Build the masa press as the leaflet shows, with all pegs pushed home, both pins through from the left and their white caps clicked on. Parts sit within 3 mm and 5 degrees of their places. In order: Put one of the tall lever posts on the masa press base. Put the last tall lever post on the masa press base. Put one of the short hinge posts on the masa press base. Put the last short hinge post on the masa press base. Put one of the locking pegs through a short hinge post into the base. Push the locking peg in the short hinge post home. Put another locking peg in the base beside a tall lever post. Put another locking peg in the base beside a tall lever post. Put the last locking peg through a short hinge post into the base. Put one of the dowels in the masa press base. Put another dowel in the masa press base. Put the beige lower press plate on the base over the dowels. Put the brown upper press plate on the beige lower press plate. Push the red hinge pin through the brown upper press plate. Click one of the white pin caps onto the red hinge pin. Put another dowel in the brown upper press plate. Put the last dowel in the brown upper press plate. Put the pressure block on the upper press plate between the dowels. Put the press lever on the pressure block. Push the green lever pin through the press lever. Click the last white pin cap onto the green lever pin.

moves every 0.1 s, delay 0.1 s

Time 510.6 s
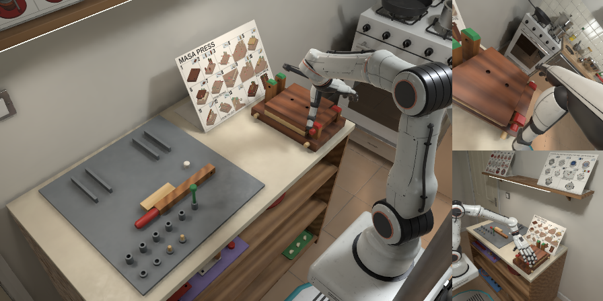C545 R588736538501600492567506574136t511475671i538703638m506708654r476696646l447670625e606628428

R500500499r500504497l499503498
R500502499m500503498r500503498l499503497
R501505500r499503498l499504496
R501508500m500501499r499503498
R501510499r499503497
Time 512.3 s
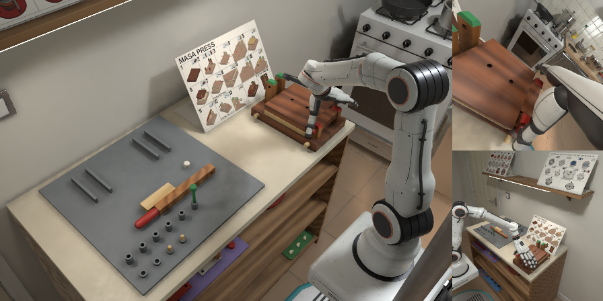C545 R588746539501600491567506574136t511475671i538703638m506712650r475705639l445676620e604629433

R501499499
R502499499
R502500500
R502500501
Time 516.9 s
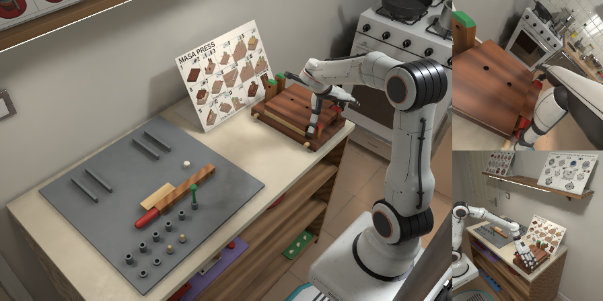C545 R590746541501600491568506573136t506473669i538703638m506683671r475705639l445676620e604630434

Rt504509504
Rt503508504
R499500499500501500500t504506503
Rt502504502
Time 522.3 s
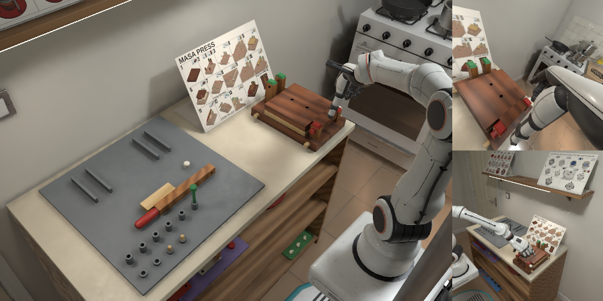C545 R598721540479597511532496595102t521484675i523651675m508564622r485559616l469556600e615625404

hold
Rm500500496
Rl500500498
hold
R501499500t500503501i499498500
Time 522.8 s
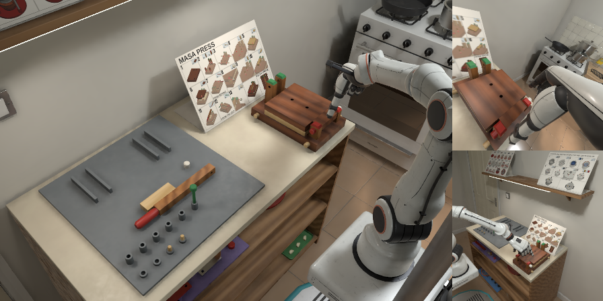C545 R598721540479597512532496595097t522484675i522643678m509562606r486557594l470556585e615625404

R505499503499498500500t500509501i499493500
R510499508497496500500t499511501i499492499
R515498511496494500500t500511500i500493498
R517497512496493500500t500512500i500492499
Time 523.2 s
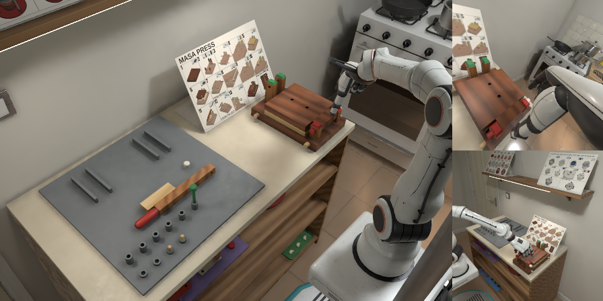C545 R602721543478597507527499596079t521496677i521632678m509562606r486557594l469556585e615625409

R516498512496492501500t500512500i500489500
R515500512496492502500t500512500i500486500
R515501511497492502500t500512500i500487500
R516501510497491503500t500511500i500487500
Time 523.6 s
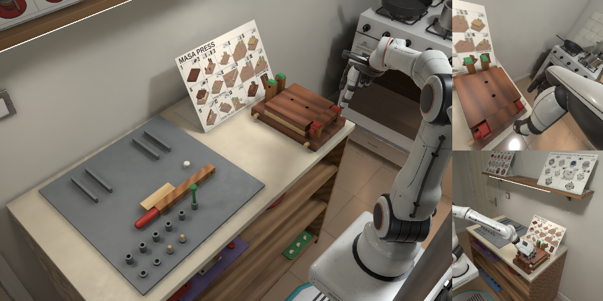C545 R608721548476597498515506599056t522512677i521616678m509562606r486557594l469556585e616626418

R515501509497490504500t500510500i500488500
R514502509498490504500t500510500i500488500
R513503508499490505500t500510500i500489500
R512503507499490506500t500510500i500489500
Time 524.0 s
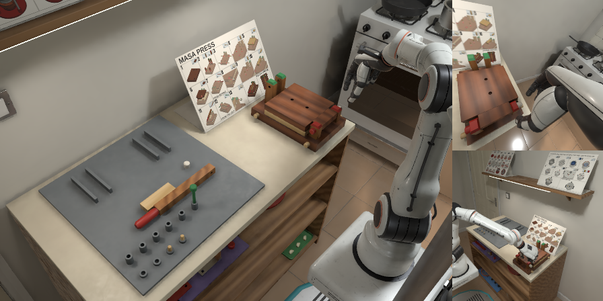C545 R614722552471595490499510599035t522525677i522602678m509562605r486557594l469556585e619628429

R513504507499490506500t500510500i500490500
R512505506499490506500t500511500i500495500
R510505505500489507500t500501500i500499500
R510505505500489508500t501508498i501490498m500500498r500501498l501500498
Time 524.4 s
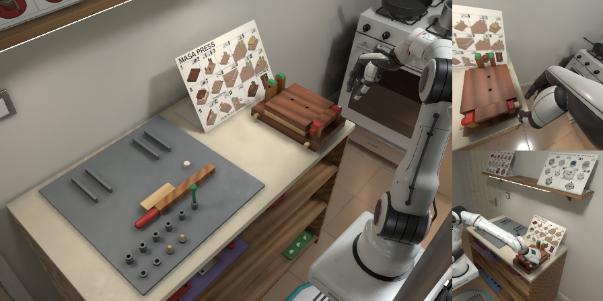C545 R619724554465592483482511598020t522536677i522594678m509562605r486557594l469556585e624632439

R510506505501489509500t500502500i500498500m500500501r500501500l501500500
R509507504501490509500t499504500i499500500m500500501
R508507503502490509500t499502501r500500501l500500501
R507507503503490510500t500507498i500493498m500500498r500500498l500500499
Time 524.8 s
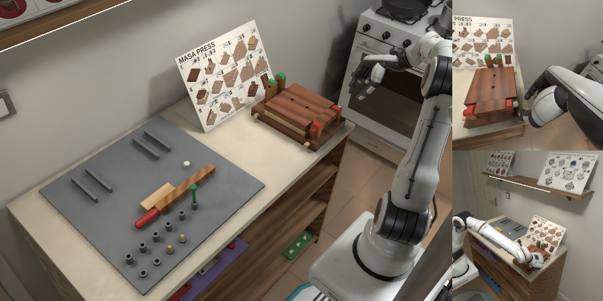C545 R623727556457588479465506594015t521540676i522591678m509562606r486557594l470556584e631638450

R506507503504490510500t501500500i500501500m500500499r500500499l500500499
R505507502504490510500t500499501m500500501r499500500l500500501
R504507501504490511500m500500501r500500501l500500501
R504508501505490511500
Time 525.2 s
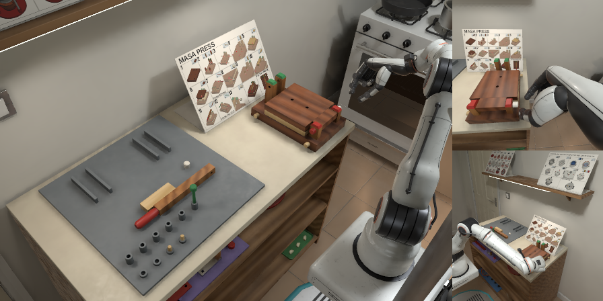C545 R625730558448582476451494587015t521540677i522591678m509562606r486557594l470556585e638645459

R503509501506491511500
R502509500507492511500
R502509499507492512500
R501508499508492511500
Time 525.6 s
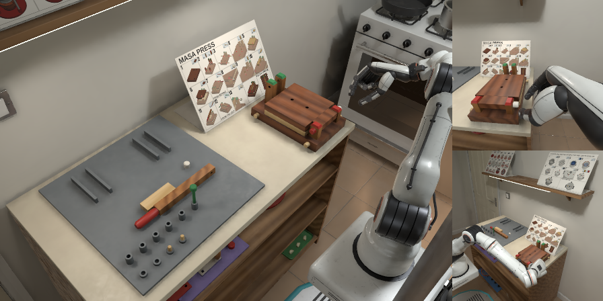C545 R625733558438575477442476578015t521540677i522592678m509562606r486557594l470556585e645654466

R500509499508493511500
R499509499509494511500
R499509499509495511500
R498507499510495511500
